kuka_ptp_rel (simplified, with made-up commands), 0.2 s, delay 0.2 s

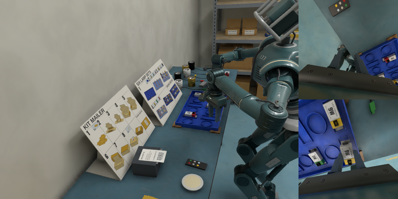R joints 61 46 -67 122 -106 101 -103, 370 -165 869, 0 0 -100, -11 -99 0, 32. L joints 75 85 -63 132 -83 100 92, 310 335 973, 0 0 -100, 70 -71 0, 39. Torso joints 353. Base. Camera 178 1319 1605, 37 -80 -47, -92 -37 -10

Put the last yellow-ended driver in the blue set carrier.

R: PTP_REL {A1 -0.25, A2 -0.11, A3 -0.44, A4 -0.32, A5 -0.46, A6 -0.41, A7 -1.01}
R: GRIP(27.2)
